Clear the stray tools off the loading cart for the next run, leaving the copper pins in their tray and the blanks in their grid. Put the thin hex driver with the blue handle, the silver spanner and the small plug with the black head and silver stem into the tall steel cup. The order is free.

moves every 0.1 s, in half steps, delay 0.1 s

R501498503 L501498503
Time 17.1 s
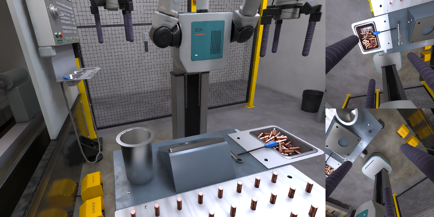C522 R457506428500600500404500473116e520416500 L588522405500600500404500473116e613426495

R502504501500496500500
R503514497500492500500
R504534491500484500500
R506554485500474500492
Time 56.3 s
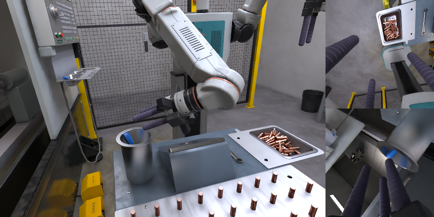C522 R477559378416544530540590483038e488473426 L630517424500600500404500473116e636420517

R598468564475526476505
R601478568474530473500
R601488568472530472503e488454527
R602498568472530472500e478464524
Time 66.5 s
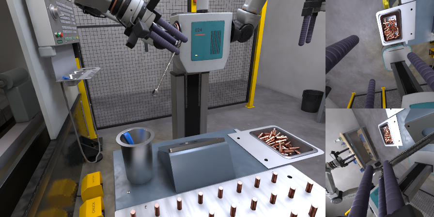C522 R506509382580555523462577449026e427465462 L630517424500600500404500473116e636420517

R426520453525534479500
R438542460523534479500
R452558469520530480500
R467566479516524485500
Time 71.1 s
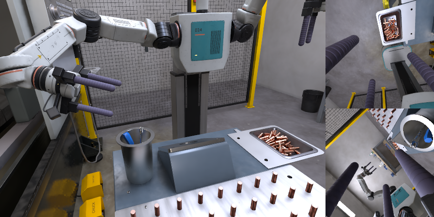C522 R463537369595530501470594487089e418489461 L630517424500600500404500473116e636420517

R501494503
R503496503
hold
hold
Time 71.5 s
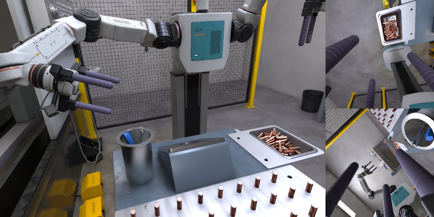C522 R462536368595530502470595487089e418489461 L630517424500600500404500473116e636420517

hold
hold
hold
hold
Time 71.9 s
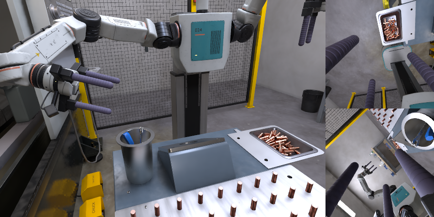C522 R462536369595530502471595487089e418489461 L630517424500600500404500473116e636420517

hold
hold
hold
hold
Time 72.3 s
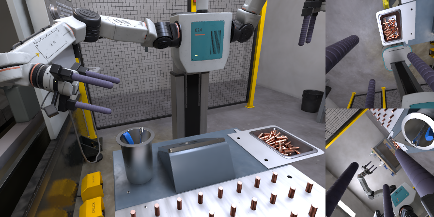C522 R462536369595530502471595487089e418489461 L630517424500600500404500473116e636420517

done
